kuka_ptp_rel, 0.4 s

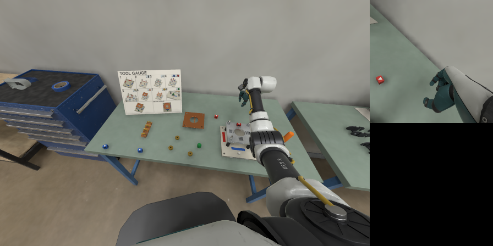R joints 47 30 58 24 -70 -5, 615 -513 986, 0 0 -100, 98 -20 1, 21, tips 15 22 125, 15 73 126, 6 43 74, -10 40 66, -22 39 60. Torso joints 402. Base. Head -12 48. Camera 74 -22 1502, 65 -14 -75, -21 -98 0

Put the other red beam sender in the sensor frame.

PTP_REL {A1 -5.06, A2 -11.38, A3 6.05, A4 -19.52, A5 -0.65, A6 20.36}
GRIP(26.0)
